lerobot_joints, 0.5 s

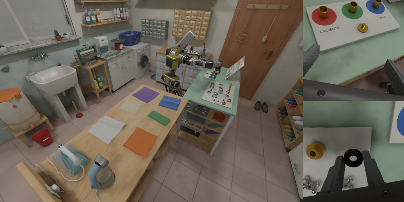R joints 24 101 -33 105 -83 79 -117, 330 -489 933, 0 0 -100, 80 60 0, 31. L joints 84 5 -91 56 -50 55 116, 519 -142 952, -11 -77 -63, -99 14 0, 110. Torso joints 390. Base. Camera -1332 -1322 1797, 44 64 -63, 83 -56 1
{"right_j1.pos": 23.9, "right_j2.pos": 101.0, "right_j3.pos": -32.9, "right_j4.pos": 105.5, "right_j5.pos": -82.5, "right_j6.pos": 79.0, "right_j7.pos": -117.3, "right_grip.pos": 28, "left_j1.pos": 83.5, "left_j2.pos": 5.0, "left_j3.pos": -91.0, "left_j4.pos": 55.7, "left_j5.pos": -50.0, "left_j6.pos": 54.6, "left_j7.pos": 116.0, "left_grip.pos": 100, "t1.pos": 390.1, "forward.pos": 0.0, "left.pos": 0.0, "turn_left.pos": 0.0}

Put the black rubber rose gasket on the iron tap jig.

{"right_j1.pos": 38.9, "right_j2.pos": 71.6, "right_j3.pos": -27.2, "right_j4.pos": 106.0, "right_j5.pos": -100.7, "right_j6.pos": 106.3, "right_j7.pos": -120.5, "right_grip.pos": 24, "left_j1.pos": 83.8, "left_j2.pos": 5.1, "left_j3.pos": -91.0, "left_j4.pos": 55.8, "left_j5.pos": -49.9, "left_j6.pos": 54.8, "left_j7.pos": 116.3, "left_grip.pos": 100, "t1.pos": 387.3, "forward.pos": 0.0, "left.pos": 0.0, "turn_left.pos": 0.0}
